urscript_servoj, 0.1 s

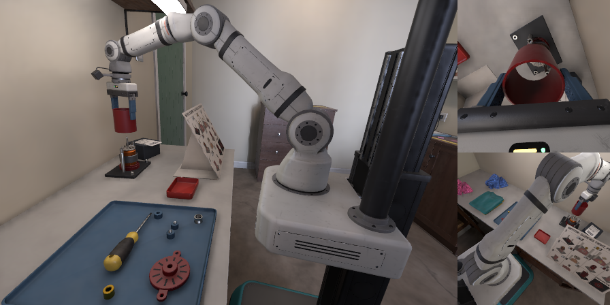R joints 9 45 61 0 74 -87, 730 -110 1019, 0 0 -100, 98 -22 1, 80. Torso joints 484. Base. Camera 156 613 1164, 19 -93 -31, -97 -22 6
servoj([0.1613, 0.7900, 1.0609, -0.0037, 1.2846, -1.5103])
rq_move(71)
set_torso([0.484])
set_base([0.000, 0.000, 0.0000])

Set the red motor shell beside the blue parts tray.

servoj([0.1104, 0.7092, 1.2084, -0.0038, 1.2199, -1.4596])
rq_move(94)
